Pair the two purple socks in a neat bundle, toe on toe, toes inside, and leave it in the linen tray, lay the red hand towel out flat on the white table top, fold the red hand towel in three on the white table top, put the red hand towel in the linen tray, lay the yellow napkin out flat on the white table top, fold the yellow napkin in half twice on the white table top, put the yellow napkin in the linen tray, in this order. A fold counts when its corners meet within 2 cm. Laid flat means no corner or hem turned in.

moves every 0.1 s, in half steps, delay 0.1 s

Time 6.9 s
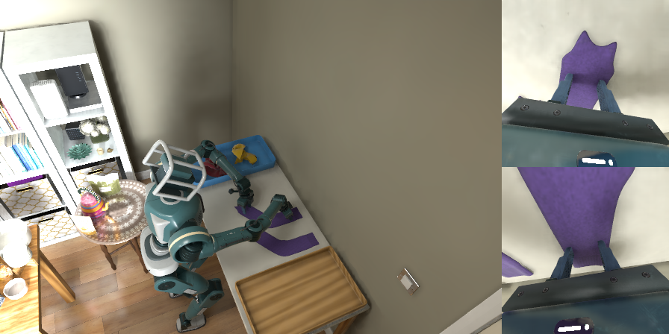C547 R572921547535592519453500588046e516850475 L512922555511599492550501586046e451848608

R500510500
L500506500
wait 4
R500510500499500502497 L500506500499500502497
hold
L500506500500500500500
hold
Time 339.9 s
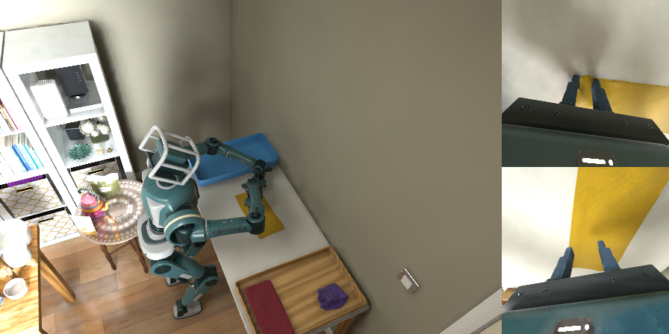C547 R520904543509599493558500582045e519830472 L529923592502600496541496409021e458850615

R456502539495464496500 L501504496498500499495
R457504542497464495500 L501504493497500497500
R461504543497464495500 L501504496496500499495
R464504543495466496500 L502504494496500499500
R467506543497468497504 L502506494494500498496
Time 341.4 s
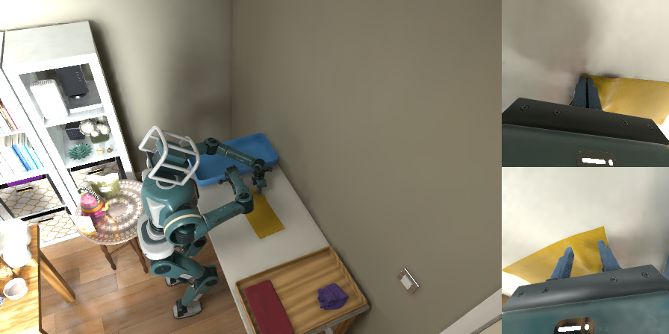C547 R498911575519598502476503597046e506834503 L530923589506599487540486409002e456851617

R491518529502480501500
R492514525500484500500
R494510519500488500500
R498508512500492500500
R500506506
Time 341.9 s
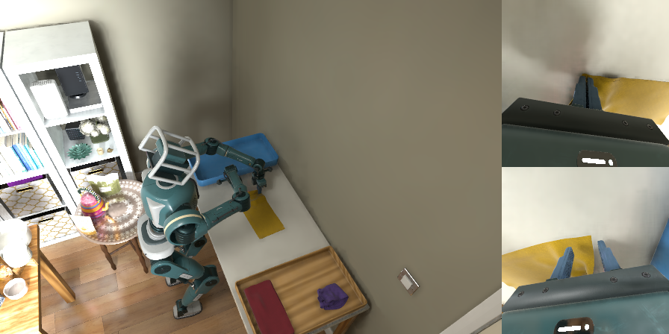C547 R496915581518598505461503592046e502838508 L530923589506599487540486409002e456851617

hold
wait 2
R503504500
R504508501503500500503
R506514502
R507516504503498500496
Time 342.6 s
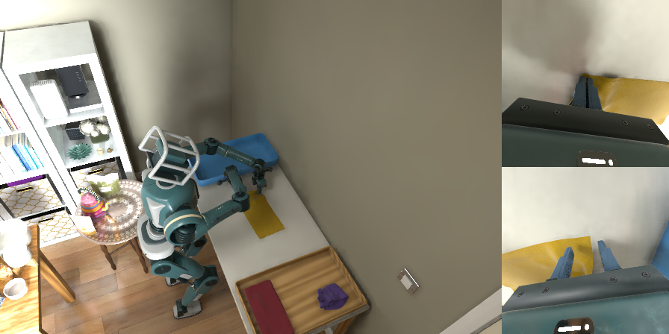C547 R496916582519598506460502592048e502839508 L530923589506599487540486409002e456851617

R507518504502498501500
R506516502502500501500
R504516501502500501500
R502514501
R501512498
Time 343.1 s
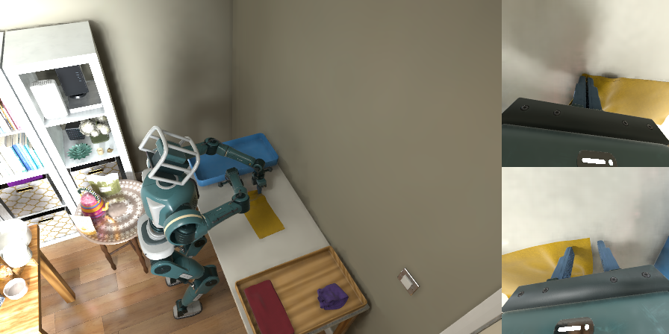C547 R497920582518598508459500591044e502841508 L530923589506599487540486409002e456851617

R500508500
hold
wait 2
R500504500
R500506500500500500495
R500506497
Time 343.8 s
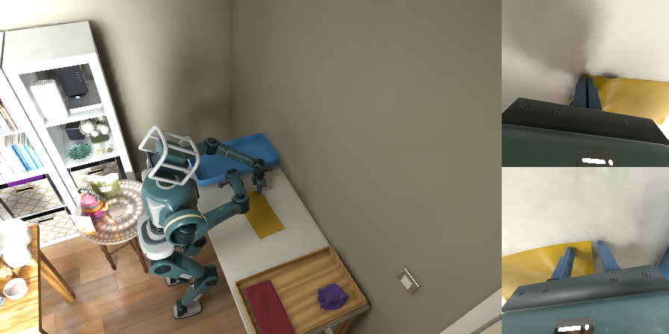C547 R497922582518598508459500591044e502842508 L530923589506599487540486409002e456851617

R501506496500500500491
R501506496
R501506496502500501495
R502506494
R502506494500500500495
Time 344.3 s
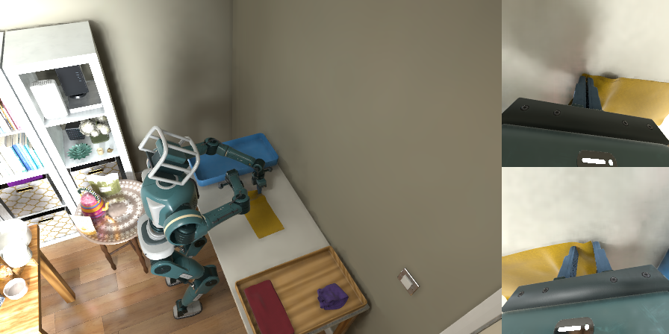C547 R498922581518598508459500591029e502842507 L530923589506599487540486409002e456851617

R504506493
R502504494499500502495
R504504493
R504504495500502500495
R505504494
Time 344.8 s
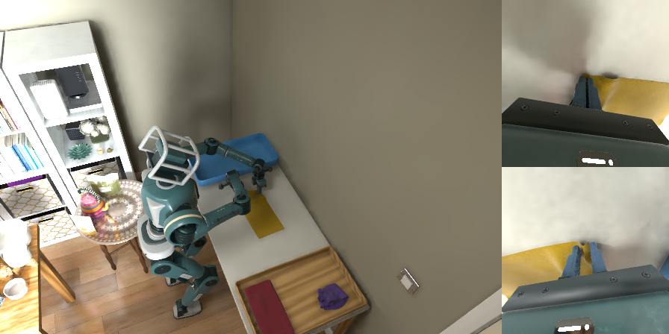C547 R498922580518598507459501591015e503842506 L530923589506599487540486409002e456851617

R502504494500500500496
R504504493
R502504494499500502497
R505504494497500500500
R504504495
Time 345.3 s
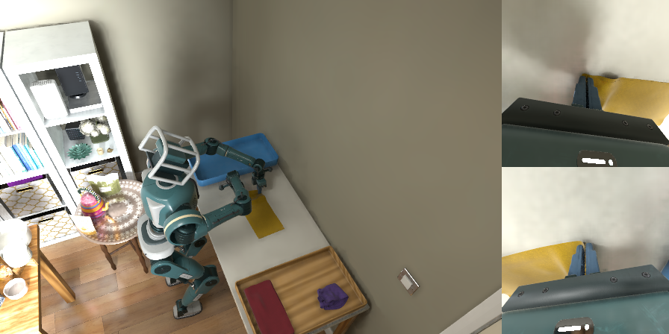C547 R499922578518598507459501591004e504841505 L530923589506599487540486409002e456851617

hold
hold
R501504498500502500495
hold
hold
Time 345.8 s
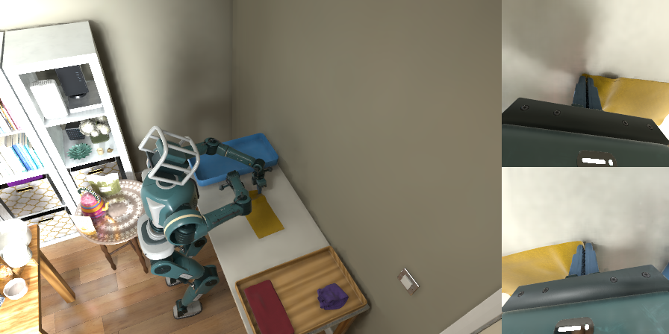C547 R499922578519598506460502592003e504841505 L530923589506599487540486409002e456851617

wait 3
R501500498 L499502502503500503500
R501494498 L498498499505500504500
R503486497502500501500 L500490497506500502500
R500480497 L501482498507500504500
R500478497502498501500 L501478498507500504500
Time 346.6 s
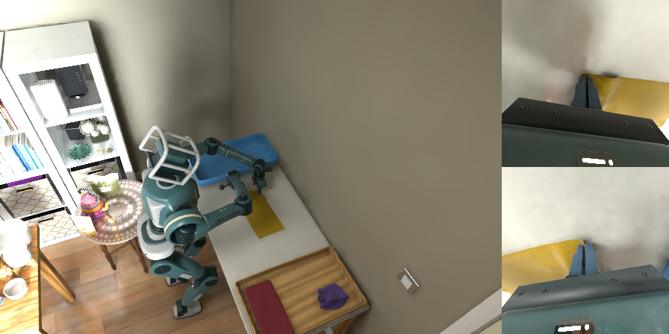C547 R499920577518598507460501592003e505840504 L530921589504599491540490409002e457851616

R503480497 L501480498507500504500
R503484497502500501500 L500482497507500504500
R500488497 L503486497506500502500
R500492500 L501494498
L500498500
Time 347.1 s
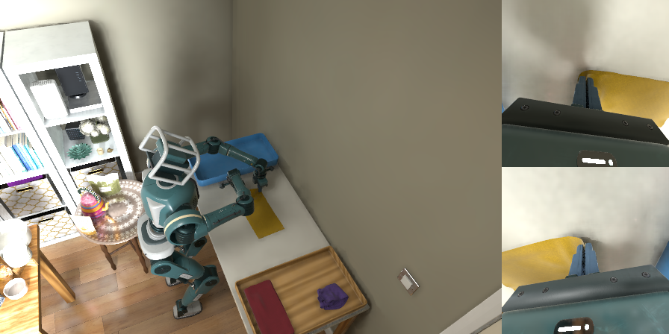C547 R500915577517598508459500591003e507837502 L530917588502600497540496409002e459847615

hold
hold
hold
R501496496 L503494497
R502488494 L504488493
R506478490 L506480487
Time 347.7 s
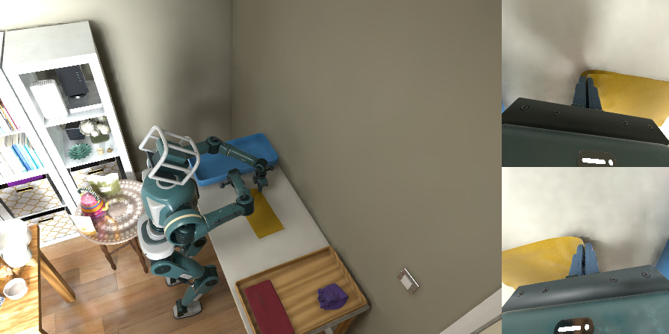C547 R500914576517598508459500591003e507837502 L531916588502600496540496409002e459847615

R509474486 L507474485
R510474482 L509472484
R510474482 L509474484
R511478481 L511476481
R512480479501498498500 L512478479
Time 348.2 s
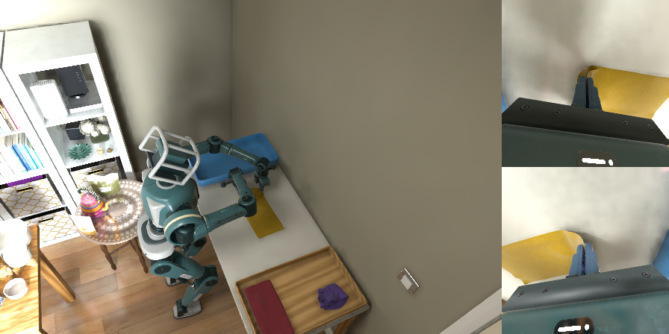C547 R502908572517598508459500591003e510833498 L533909584502600496540496409002e462844613

R515482476 L514482478500498500500
R516482475 L515482476
R515484476498498499500 L515482476500498500500
R512484479 L514484478
R509490484 L510490482
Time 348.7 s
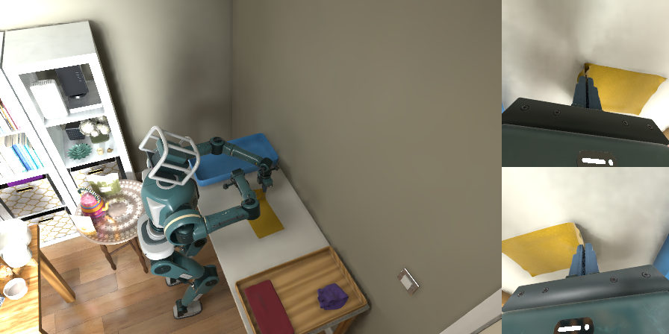C547 R506903566518598509458500591003e513829491 L536904577502600496542496409002e465842608

R508494488501500498500 L508494488
L502498494500498500500
R501498498
hold
hold
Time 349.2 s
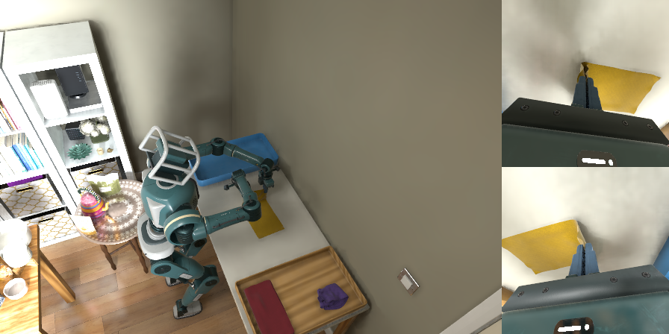C547 R507902564519598509458500591003e514827488 L538903575502600496542496410002e467841606

L500500500
B500499500
B500495500
B500489500
B500483500
B500477500
B500471500
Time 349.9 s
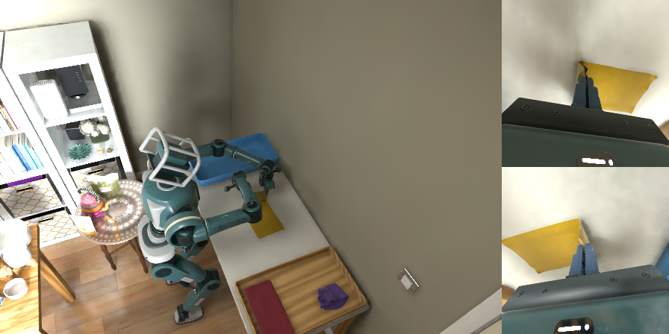C547 R508901560519598509458500591003e516827484 L539903572502600496542496410002e468841602

B500467500
B500465500
B500465500
B500466500
B500468500
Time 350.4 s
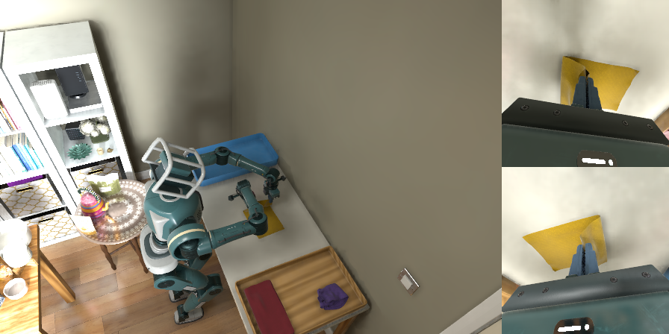C547 R515901544519598509458500591003e522827468 L545903556502600496542496410002e475841586

B500471500
B500475500
B500480500
B500487500
B500494500
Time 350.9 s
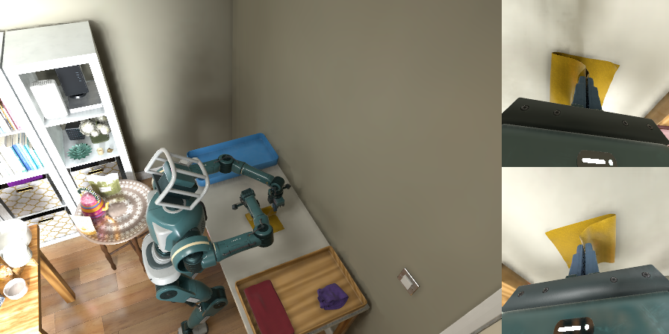C547 R520901531519598510458499591003e527827455 L550903542502600497542496410002e480841572

hold
hold
hold
hold
hold
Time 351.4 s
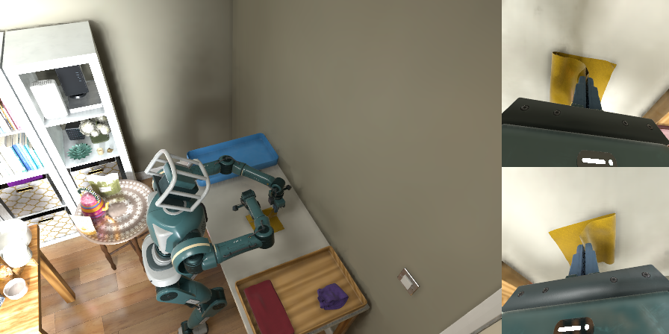C547 R520902529519598509458500591003e528827453 L551903541502600496542496410002e480841571

R503504497 L503504497
R505508491 L506506492
R509514486498500499500 L510512488500500497500
R513518482497498497500 L513518485501498496500
R515522479497498497500 L514522483
R517524477 L515522482500498497500
